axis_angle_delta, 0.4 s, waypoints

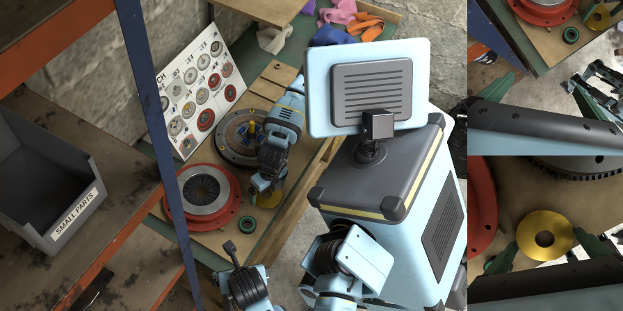R 375 87 35, 0 0 -100, -35 -94 0, 108. L 289 398 154, 33 -35 -88, -72 -70 0, 110. Base. Camera 89 724 1237, 31 -48 -82, -84 -55 0

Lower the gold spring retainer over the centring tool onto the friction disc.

right position: 0.1 0.0 -0.6
left position: 0.0 0.0 0.0
